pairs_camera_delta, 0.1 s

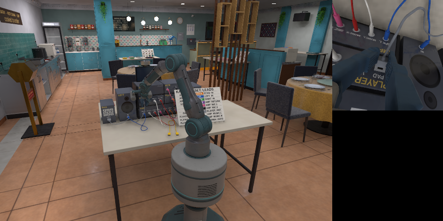R -198 -50 1707, -18 60 78, -94 12 -31, 19. Base. Camera 1511, -1 -93 -36

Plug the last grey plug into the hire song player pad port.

position x=+0 y=+0 z=+0 rotation rx=-0.1 ry=+0.0 rz=+0.0 grip=-19
